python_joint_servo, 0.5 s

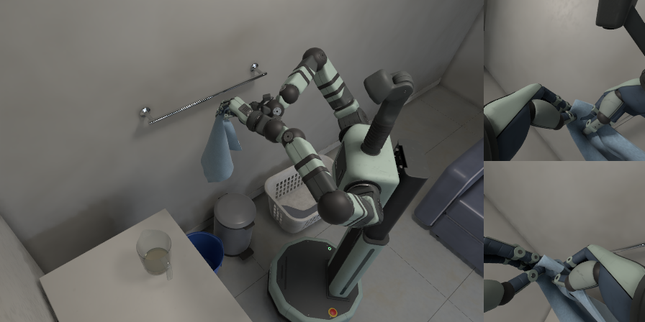R joints 136 26 69 110 39 44 61, 585 12 1350, 58 81 -1, 81 -58 0, 1, tips 14 29 106, 19 42 106, 5 43 106, -10 38 103. L joints 144 36 71 104 29 17 -42, 567 24 1393, 66 -38 -64, -56 32 -77, 0, tips 15 -32 105, 18 -45 106, 2 -42 105, -11 -39 103. Torso joints 780. Camera 472 939 2191, 2 -66 -75, -99 -11 8
right.servo_j([2.379, 0.453, 1.206, 1.917, 0.674, 0.763, 1.063])
right.gripper.move(0.001)
right.move_thumb(0.014, 0.029, 0.106)
right.move_index(0.019, 0.042, 0.106)
right.move_middle(0.005, 0.043, 0.106)
right.move_ring(-0.010, 0.038, 0.103)
left.servo_j([2.515, 0.627, 1.235, 1.816, 0.508, 0.304, -0.728])
left.gripper.move(0.000)
left.move_thumb(0.015, -0.032, 0.105)
left.move_index(0.018, -0.045, 0.106)
left.move_middle(0.002, -0.042, 0.105)
left.move_ring(-0.011, -0.039, 0.103)
torso.move(0.780)

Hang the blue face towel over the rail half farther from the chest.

right.servo_j([2.379, 0.453, 1.206, 1.917, 0.674, 0.764, 1.064])
right.gripper.move(0.000)
right.move_thumb(0.017, 0.064, 0.088)
right.move_index(0.015, 0.022, 0.095)
right.move_middle(0.004, 0.033, 0.100)
right.move_ring(-0.010, 0.039, 0.102)
left.gripper.move(0.044)
left.move_thumb(0.012, -0.011, 0.104)
left.move_index(0.018, -0.066, 0.105)
left.move_middle(0.004, -0.067, 0.105)
left.move_ring(-0.011, -0.065, 0.103)
